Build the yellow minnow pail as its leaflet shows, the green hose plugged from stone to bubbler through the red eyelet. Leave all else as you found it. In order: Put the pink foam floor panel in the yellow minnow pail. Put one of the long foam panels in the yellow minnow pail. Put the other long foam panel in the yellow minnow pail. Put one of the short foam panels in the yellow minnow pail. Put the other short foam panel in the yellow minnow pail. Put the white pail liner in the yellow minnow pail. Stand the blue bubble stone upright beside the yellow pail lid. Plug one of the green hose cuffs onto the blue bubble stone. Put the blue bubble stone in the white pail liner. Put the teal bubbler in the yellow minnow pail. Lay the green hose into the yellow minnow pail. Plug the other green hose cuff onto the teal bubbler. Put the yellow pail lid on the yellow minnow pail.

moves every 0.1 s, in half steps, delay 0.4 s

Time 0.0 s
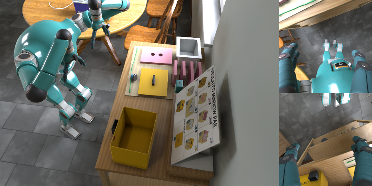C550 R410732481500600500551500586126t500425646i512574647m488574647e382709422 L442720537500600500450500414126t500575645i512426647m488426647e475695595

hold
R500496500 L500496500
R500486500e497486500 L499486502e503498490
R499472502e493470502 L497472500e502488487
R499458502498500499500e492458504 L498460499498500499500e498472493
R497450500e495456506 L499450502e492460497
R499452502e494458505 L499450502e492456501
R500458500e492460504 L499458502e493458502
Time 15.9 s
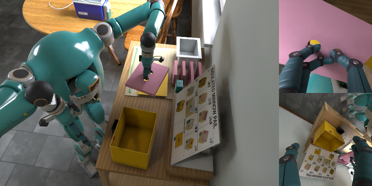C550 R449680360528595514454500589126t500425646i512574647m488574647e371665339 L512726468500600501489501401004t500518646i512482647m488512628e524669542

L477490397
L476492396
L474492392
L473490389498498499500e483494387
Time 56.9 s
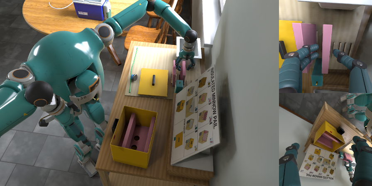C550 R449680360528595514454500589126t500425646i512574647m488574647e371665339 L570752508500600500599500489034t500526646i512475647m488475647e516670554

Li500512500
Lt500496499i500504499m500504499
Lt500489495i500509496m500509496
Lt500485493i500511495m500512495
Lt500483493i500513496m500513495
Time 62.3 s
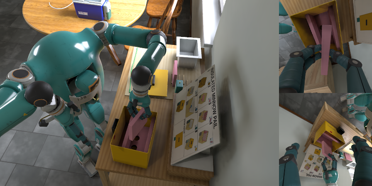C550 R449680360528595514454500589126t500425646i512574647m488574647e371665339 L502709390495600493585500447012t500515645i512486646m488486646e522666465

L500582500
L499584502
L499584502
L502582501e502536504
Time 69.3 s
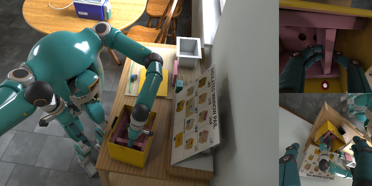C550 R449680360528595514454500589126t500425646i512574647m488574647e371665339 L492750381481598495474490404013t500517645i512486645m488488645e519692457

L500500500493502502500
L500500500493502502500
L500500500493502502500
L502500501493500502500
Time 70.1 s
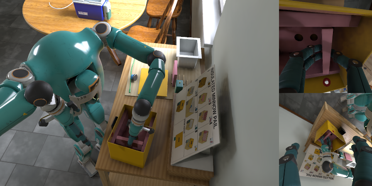C550 R449680360528595514454500589126t500425646i512574647m488574647e371665340 L492749381477596484472478406012t500516645i512486646m488487646e523694463

hold
hold
hold
hold
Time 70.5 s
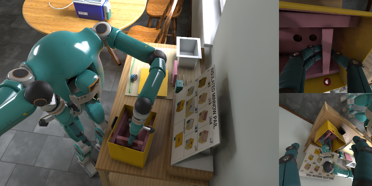C550 R449680360528595514454500589126t500425646i512574647m488574647e371665340 L492749381476595481473475407012t500516645i512486646m488487646e524694464

L500502500503500500500t500481492
L500502500506500499500
L500502500507500498500
L499502502507500498500
L499502502507500498500
L500500500506500499500
L498500499506498499500t500482493
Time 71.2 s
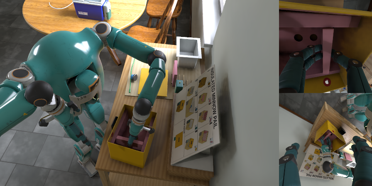C550 R449680360528595514454500589126t500425646i512574647m488574647e371665340 L492749381477596484472478406012t500516645i512486646m488487646e523694463

L500500500507498498500
L500500500507500498500
L500500500507500498500
L500502500507500498500t500482493i500518492m500515493
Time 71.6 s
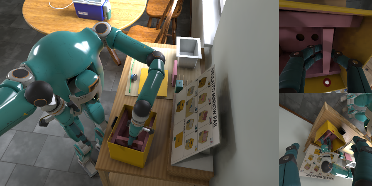C550 R449680360528595514454500589126t500425646i512574647m488574647e371665340 L492749381478597488472482406012t500516645i512486646m488487646e522693461

Li500517491
L500500500503500500500t500483493
hold
Li500516492m500514493
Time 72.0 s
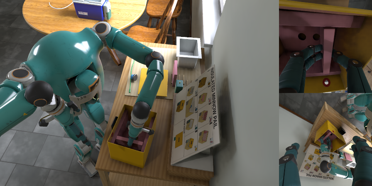C550 R449680360528595514454500589126t500425646i512574647m488574647e371665340 L492749381480598493473488405013t500517646i512487646m488488645e520692458

hold
L500502500
L500506500
L500508500
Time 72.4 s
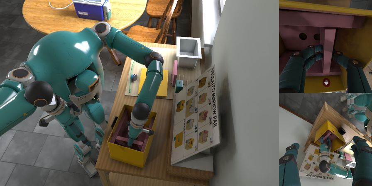C550 R449680360528595514454500589126t500425646i512574647m488574647e371665340 L492749381480598495473490404013t500518646i512487645m488488645e519692457

L500510500t500482493i500517492m500515493
L500510500
L500500500
hold
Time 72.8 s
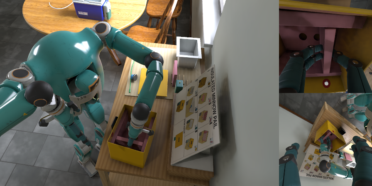C550 R449680360528595514454500589126t500425646i512574647m488574647e371665340 L492750381480598495473490404013t500518646i512487645m488488645e519692457

hold
hold
hold
hold
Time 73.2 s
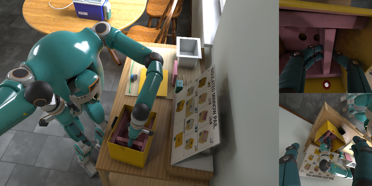C550 R449680360528595514454500589126t500425646i512574647m488574647e371665340 L492750381480598495473490404013t500518646i512487645m488488645e519693457

L500496500
L500494500497500500500
L498494499494500501500
L500498500494500501500
L500500500496502502500
L498502499495502504500
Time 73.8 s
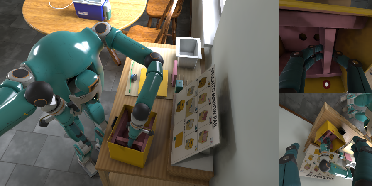C550 R449680360528595514454500589126t500425646i512574647m488574647e371665340 L492750381480598495473489404013t500518646i512487645m488488645e519692457

L498500499493502502500
L500500497493502502500
L500502497
L500506500
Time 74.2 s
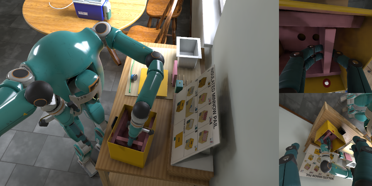C550 R449680360528595514454500589126t500425646i512574647m488574647e371665340 L492749381479597491472485405013t500518646i512487645m488488645e520693459

hold
L500502500i500518491
hold
hold
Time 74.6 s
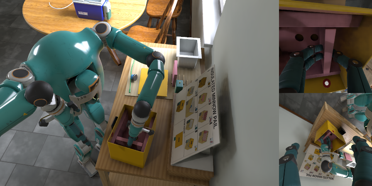C550 R449680360528595514454500589126t500425646i512574647m488574647e371665340 L492750381478597488471482406013t500518646i512487645m488488645e521694460

Lt500486495i500513494m500511495
Lt500495498i500505498m500504498
Lt500501500i500499500m500499500
Lt500502500i500498500m500498500
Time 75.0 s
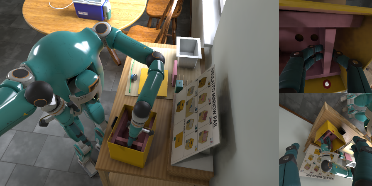C550 R449680360528595514454500589126t500425646i512574647m488574647e371665340 L492750381478597488471482406013t500518646i512488645m488488645e521694461

Lt500503500i500497500m500497500
Li500497500m500497500
Li500498500
Li500498501m500497501
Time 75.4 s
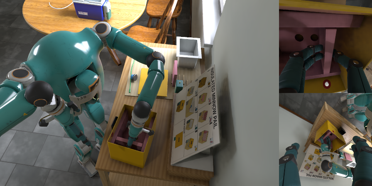C550 R449680360528595514454500589126t500425646i512574647m488574647e371665340 L492750381478597488471482406016t500520646i512486645m488487645e521694461

Lt500499499i500498501m500497501
Li500497501m500497501
Lm500497501
hold
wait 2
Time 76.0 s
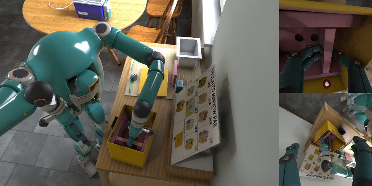C550 R449680360528595514454500589126t500425646i512574647m488574647e371665340 L492750381478597488471482406022t500522646i512483646m488483646e521694461

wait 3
L506482502t500505500i500494500m500494500
L509462504
L511446506m500495500
L510440507
L511424508
L512416514500496500500
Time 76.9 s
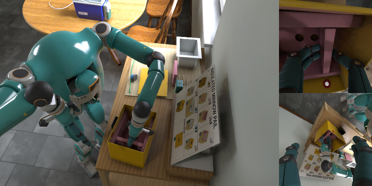C550 R449680360528595514454500589126t500425646i512574647m488574647e371665340 L492749381477597488471482406025t500522645i512480646m488480647e522693461

L518438536503484500500
L524468558506474499500
L528488572506468499500
L532496577506464499500
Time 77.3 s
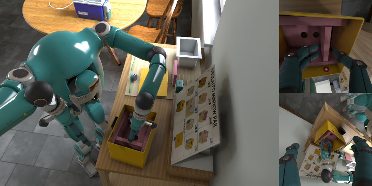C550 R449680360528595514454500589126t500425646i512574647m488574647e371665340 L494735382478597488471481406034t500526645i512475646m488475647e523686462

L534500578506464499500
L532498577507464500500
L532496577507464500500
L532498577508464499500
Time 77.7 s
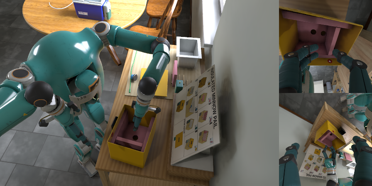C550 R449680360528595514454500589126t500425646i512574647m488574647e371665340 L499726393481597487488484402034t500526645i512475646m488475647e528681473

L531498579508464499500
L531500579507464500500
L531500579506464499500
L532498580507464498500
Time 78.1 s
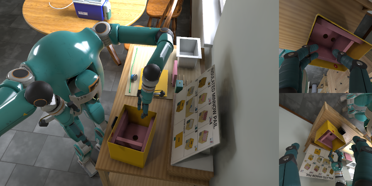C550 R449680360528595514454500589126t500425646i512574647m488574647e371665340 L506726410485598486515488402034t500526645i512475646m488475647e533679490

L534496578508464499500
L534496578507464500500
L532498577507464500500
L532498577506464499500
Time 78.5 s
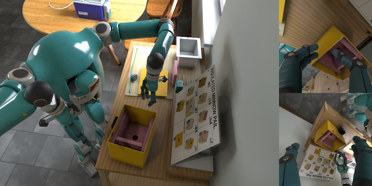C550 R449680360528595514454500589126t500425646i512574647m488574647e371665340 L513726427489599487541492409034t500526645i512475646m488475647e534677508

L534498578507464498500
L531500579508464499500
L531500579507464500500
L534498578506464499500
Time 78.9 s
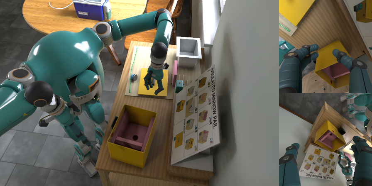C550 R449680360528595514454500589126t500425646i512574647m488574647e371665340 L520725444493599489564496423034t500526645i512475646m488475647e531673525

L534496578507464498500
L530498576508464499500
L532500577507464500500
L536504578506468499500
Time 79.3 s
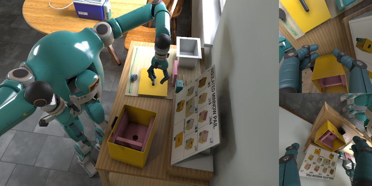C550 R449680360528595514454500589126t500425646i512574647m488574647e371665340 L527725461496600492582499443034t500526645i512475646m488475647e525669540

L543510575506472499500
L548516572504476498500
L554522571504482498500
L560528570503488500500
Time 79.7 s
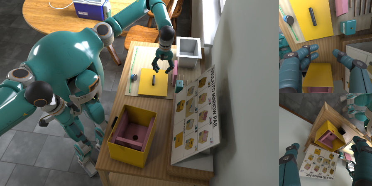C550 R449680360528595514454500589126t500425646i512574647m488574647e371665340 L534724478499600496595500468034t500526645i512475646m488475647e515665553

L563536566
L561538559501498498500
L551532546
L534522531
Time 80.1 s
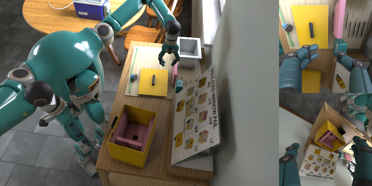C550 R449680360528595514454500589126t500425646i512574647m488574647e371665340 L544728494500600499599500485034t500526645i512475646m488475647e508662560

L516510515
L505504504
hold
L500500500
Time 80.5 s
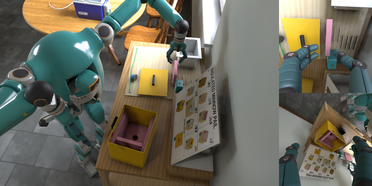C550 R449680360528595514454500589126t500425646i512574647m488574647e371665340 L557735507500600500599500488034t500526645i512475646m488475647e507662561

L500502500
L500512500
L497528500500498500500
L496540499
L494546498500498500500
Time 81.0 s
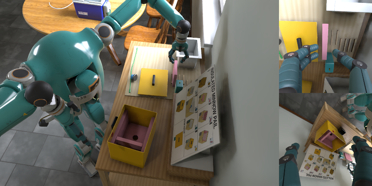C550 R449680360528595514454500589126t500425646i512574647m488574647e371665340 L559737509500600500599500488034t500526645i512475646m488475647e507662561

L496542499
L497536500
L499528502
L499522502
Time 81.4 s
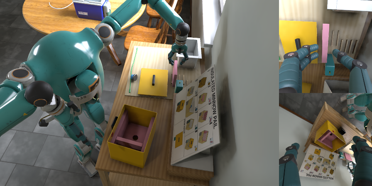C550 R449680360528595514454500589126t500425646i512574647m488574647e371665340 L558742509500600500599500489034t500526645i512475646m488475647e508663560

L500514500
hold
hold
hold
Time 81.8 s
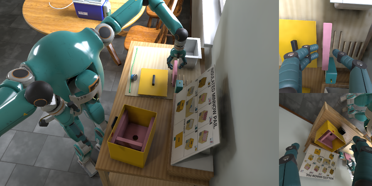C550 R449680360528595514454500589126t500425646i512574647m488574647e371665340 L558750509500600500599500489034t500526645i512475646m488475647e509665559

Lt500492500i500507500m500509500
Lt500488500i500511500m500512500
Lt500488500i500511500m500512500
Lt500497499i500501500m500503499
Lt500491496i500506498m500508497
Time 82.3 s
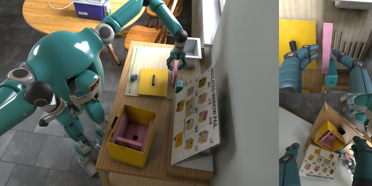C550 R449680360528595514454500589126t500425646i512574647m488574647e371665340 L558752509500600500599500489034t500526645i512475646m488475647e510665559

Lt500482491i500512495m500514494
Lt500478489i500517493m500517492
Lm500518492
Lt500479489i500517493
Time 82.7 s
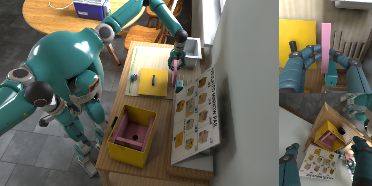C550 R449680360528595514454500589126t500425646i512574647m488574647e371665340 L558752509500600500599500489016t500517646i512483647m488484647e510665559

Lt500479490
hold
L500490500
L500470500
L500446500
L498422496
L491412486
